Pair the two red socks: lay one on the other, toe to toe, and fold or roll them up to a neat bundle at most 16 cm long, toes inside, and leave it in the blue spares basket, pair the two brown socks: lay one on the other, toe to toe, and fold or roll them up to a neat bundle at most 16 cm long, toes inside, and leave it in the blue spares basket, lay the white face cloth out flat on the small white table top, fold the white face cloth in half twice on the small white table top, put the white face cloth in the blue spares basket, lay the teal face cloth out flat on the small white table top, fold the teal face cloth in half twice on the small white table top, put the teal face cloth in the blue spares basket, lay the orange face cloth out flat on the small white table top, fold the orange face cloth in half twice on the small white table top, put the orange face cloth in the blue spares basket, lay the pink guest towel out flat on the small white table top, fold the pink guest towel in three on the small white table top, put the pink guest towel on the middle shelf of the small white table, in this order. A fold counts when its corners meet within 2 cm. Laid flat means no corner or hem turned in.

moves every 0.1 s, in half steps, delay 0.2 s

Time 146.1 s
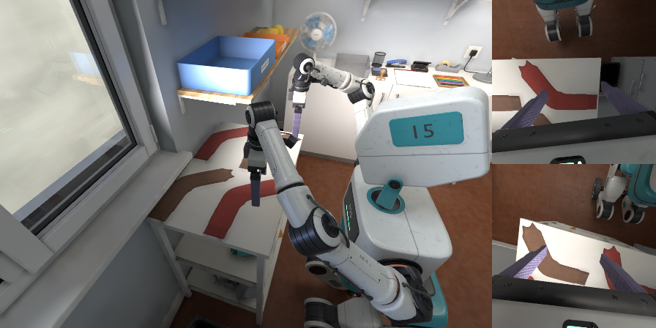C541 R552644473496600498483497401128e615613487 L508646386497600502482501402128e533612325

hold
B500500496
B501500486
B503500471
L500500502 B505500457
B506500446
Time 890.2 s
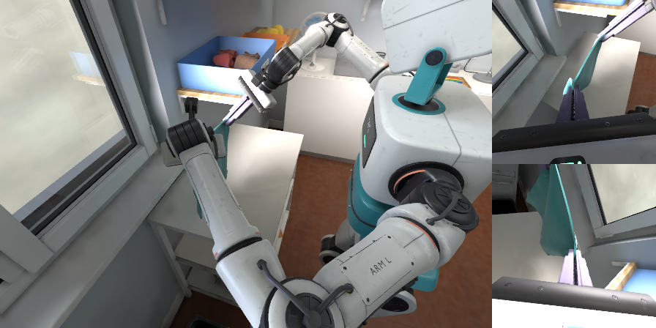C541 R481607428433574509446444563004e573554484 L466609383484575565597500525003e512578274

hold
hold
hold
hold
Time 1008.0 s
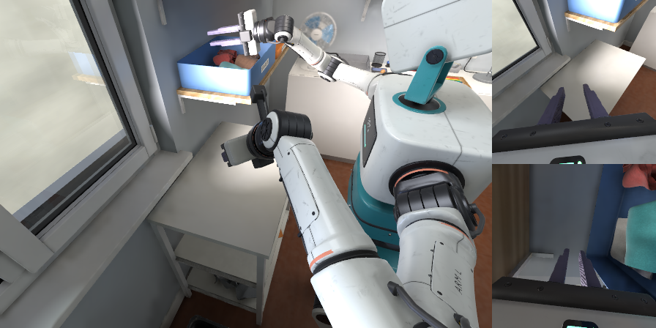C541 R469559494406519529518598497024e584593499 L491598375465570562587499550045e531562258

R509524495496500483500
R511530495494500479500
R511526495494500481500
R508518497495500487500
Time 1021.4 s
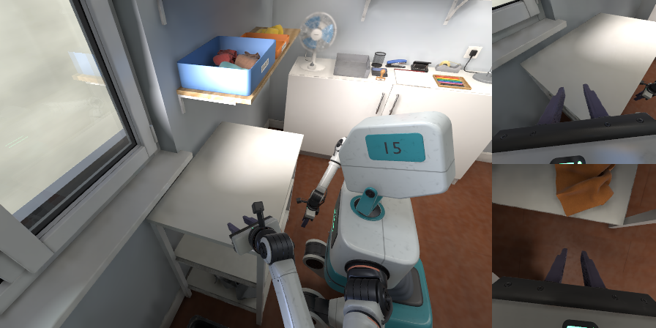C541 R579817472491599506529497596033e626696504 L490667371463565566587499550045e535651256

R471564485502504504500
R459554486501502506500
R442536494503500510500
R433520505505500511500e467524484
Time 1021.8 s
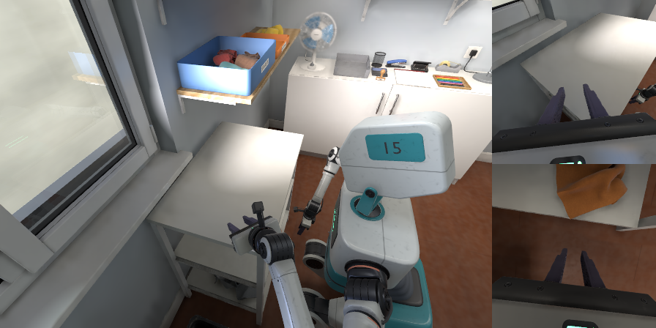C541 R572834468487599508531497595033e616711499 L490667371463565566587499550045e535651256

R441508510503500510500e471512491
R455502509501500508500
R475500505502500504500
hold
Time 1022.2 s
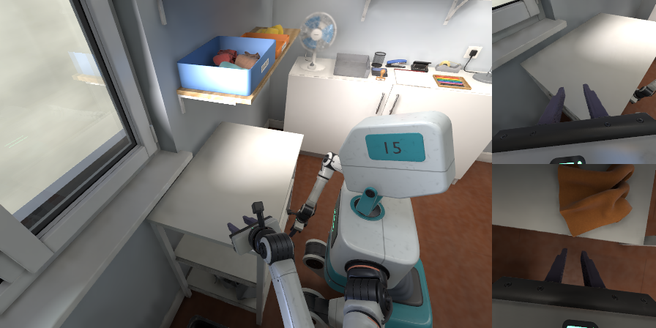C541 R561836469480598510531496595033e611714497 L490667371463565566587499550045e535651256

hold
hold
R494502503
R485504506500500502500
R477508508502500504500
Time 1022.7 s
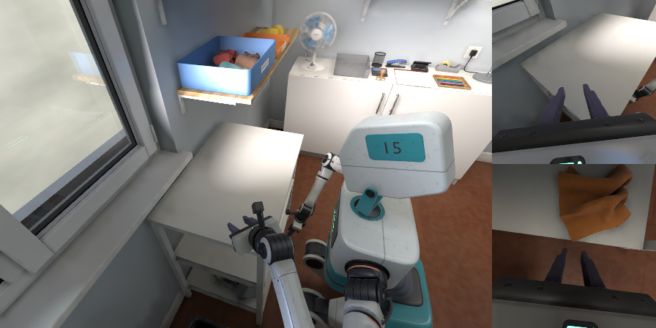C541 R559836470479597511531496595033e610715497 L490667371463565566587499550045e535651256

R475510509
R473514509502500502500
R473516509
R475516509500500502500
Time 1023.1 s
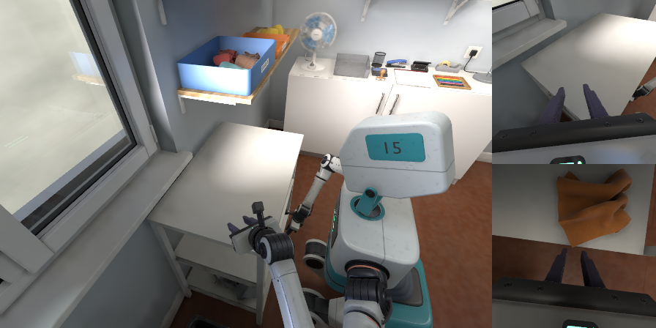C541 R554838472478597511531496595033e607717495 L490667371463565566587499550045e535651256

R475514511
R477518512
R479522510
R485520506
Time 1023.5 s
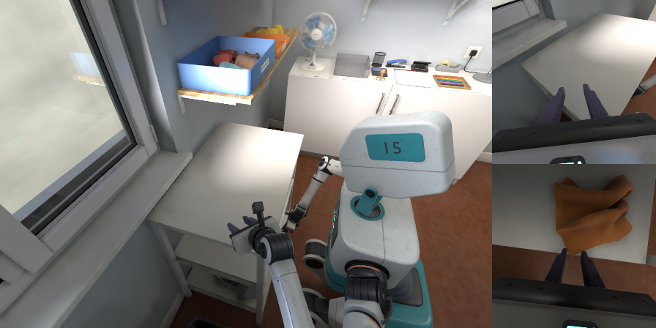C541 R549841474476597511531496595033e604719493 L490667371463565566587499550045e535651256

R490514503
hold
hold
hold
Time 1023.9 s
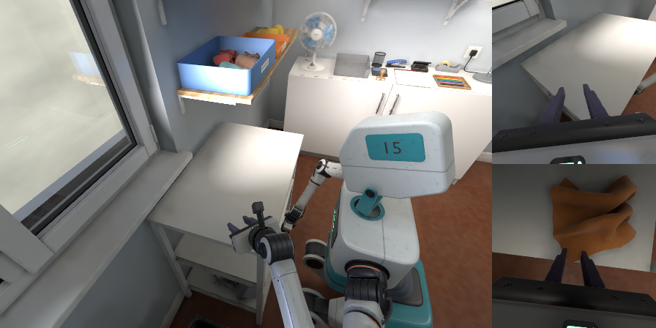C541 R545846475476597511531497595033e601721491 L490667371463565566587499550045e535651256

R500502500
R500504500
R500506500
R500506500
R500506500
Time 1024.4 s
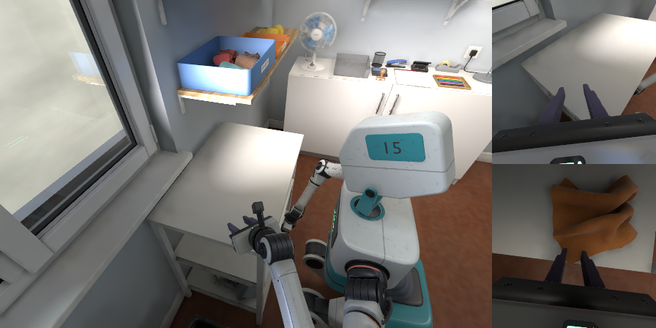C541 R545846475476597511531496595033e601722491 L490667371463565566587499550045e535651256

R500506500
R500506500
R500506500
R500506500500500500494
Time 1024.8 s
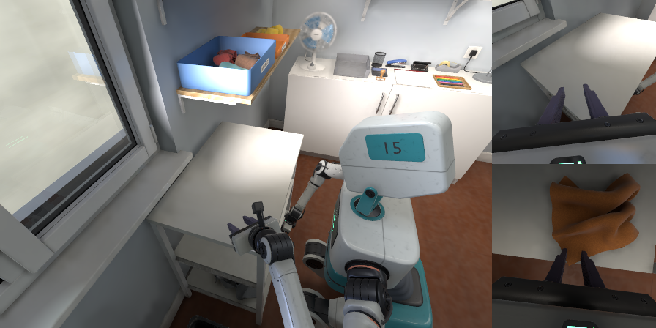C541 R545847475476596512531496595033e600723490 L490667371463565566587499550045e535651256

R500506500
R500506500500500500494
hold
hold
